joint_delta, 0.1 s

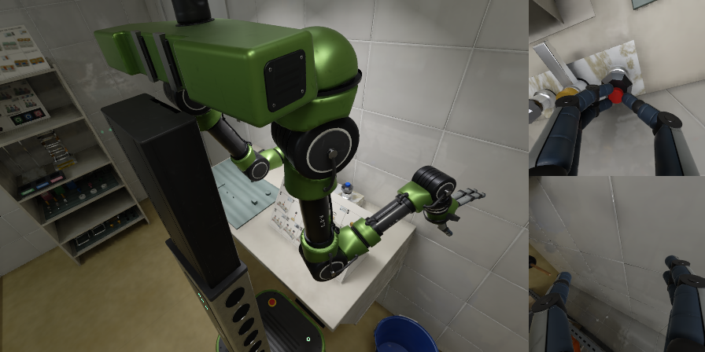R joints 24 -1 120 -6 -99 -5, 539 -436 294, 78 -37 -50, 51 -9 86, 126, tips 0 -75 146, 12 74 147, -12 74 147. L joints -8 19 82 -35 -89 -109, 601 200 167, -3 -5 -100, 42 91 -6, 11, tips 0 15 145, 12 -13 147, -12 -13 146. Torso joints 770. Base. Camera -224 -472 939, 48 63 -61, 73 -67 -12

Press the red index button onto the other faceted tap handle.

Rt500500500i500500500m500500500 L498497493499507507489t500486494i500511496m500510496 B500500500
